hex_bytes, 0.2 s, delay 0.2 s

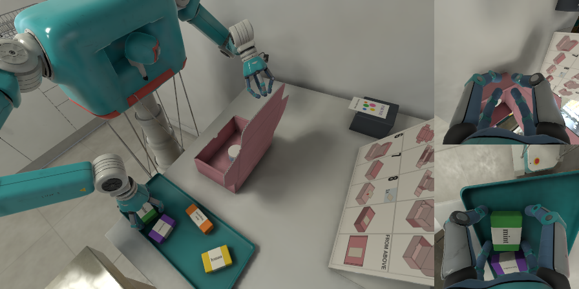R -288 587 253, 0 100 0, 100 0 -2, 83, tips 0 -48 123, 48 0 123, 0 48 123, -48 0 123. L 119 470 629, 33 81 -49, 94 -26 19, 26, tips 0 20 123, 20 0 123, 0 -20 123, -20 0 123. Base. Camera 605, -8 76 64, 99 11 0

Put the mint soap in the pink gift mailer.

8008008008008008007318008238007D78008008007E180081E800800800800800800800800CB1800800800800800800800800800800800800800800800
